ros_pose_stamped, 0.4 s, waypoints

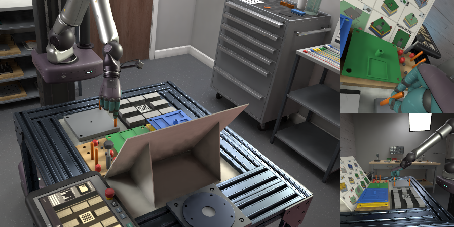R 584 25 919, 6 -4 -100, 90 -44 8, 0, tips 17 39 123, 18 52 125, 7 45 63, -10 43 56, -22 42 51. Base. Camera 1597 -443 1643, -69 49 -53, 53 84 9
pose: {position: {x: 0.5838, y: 0.0252, z: 0.9188}, orientation: {x: 0.848, y: 0.529, z: 0.017, w: 0.034}}
gripper: {position: 0.0000}
thumb: {thumb_x: 0.0169, thumb_y: 0.0392, thumb_z: 0.1229}
index: {index_x: 0.0175, index_y: 0.0518, index_z: 0.1248}
middle: {middle_x: 0.0067, middle_y: 0.0450, middle_z: 0.0627}
ring: {ring_x: -0.0103, ring_y: 0.0429, ring_z: 0.0562}
little: {little_x: -0.0218, little_y: 0.0415, little_z: 0.0507}
base: {forward: 0.0000, left: 0.0000, turn_left: 0.000}

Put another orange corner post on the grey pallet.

pose: {position: {x: 0.5831, y: 0.0253, z: 0.9157}, orientation: {x: 0.848, y: 0.529, z: 0.017, w: 0.034}}
thumb: {thumb_x: 0.0192, thumb_y: 0.0521, thumb_z: 0.1181}
index: {index_x: 0.0191, index_y: 0.0396, index_z: 0.1196}
middle: {middle_x: 0.0067, middle_y: 0.0445, middle_z: 0.0629}
ring: {ring_x: -0.0104, ring_y: 0.0432, ring_z: 0.0561}
little: {little_x: -0.0214, little_y: 0.0415, little_z: 0.0506}
base: {forward: 0.0000, left: 0.0001, turn_left: 0.001}
